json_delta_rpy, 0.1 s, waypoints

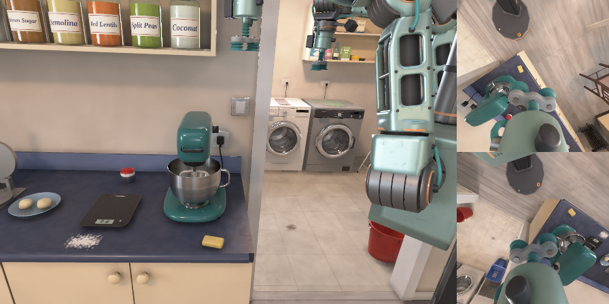R 388 11 1460, 0 0 -100, 0 100 0, 40. L 367 393 1514, -2 2 -100, 2 100 2, 40. Camera -15 851 1530, 63 -69 -37, -73 -68 4

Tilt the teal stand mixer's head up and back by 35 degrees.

{"right": {"position": {"x": 0.6, "y": 0.1, "z": -0.1}}, "left": {"position": {"x": 3.6, "y": 6.3, "z": -13.2}, "rotation": {"roll": -0.2, "pitch": -0.6, "yaw": 0.6}}}
